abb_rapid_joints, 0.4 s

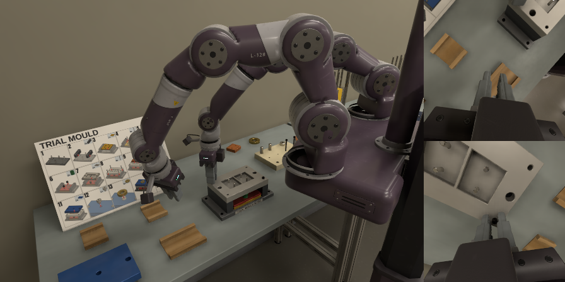R joints -43 56 24 61 0 40 -164, 424 149 94, 0 0 -100, -45 89 0, 15. L joints 37 16 65 66 32 46 -135, 393 335 148, 12 -39 -91, -96 -30 0, 14. Torso joints 857. Base. Camera -158 729 644, 63 -64 -44, -73 -68 -5
T_ROB_R: MoveAbsJ [-42.8,55.9,23.5,60.7,0.4,39.7,-164.2], vmax, fine, tool0;
T_ROB_R: g_MoveTo 14.7;
T_ROB_L: MoveAbsJ [37.3,16.3,65.0,65.9,32.2,46.3,-135.4], vmax, fine, tool0;
T_ROB_L: g_MoveTo 14.3;
Set_torso [857.0];
Set_base [0.0,0.0,0.0];

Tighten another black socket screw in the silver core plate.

T_ROB_R: MoveAbsJ [-42.7,56.1,23.4,60.5,0.4,40.0,-164.3], vmax, fine, tool0;
T_ROB_R: g_MoveTo 0.0;
Set_base [0.1,-0.2,0.0];
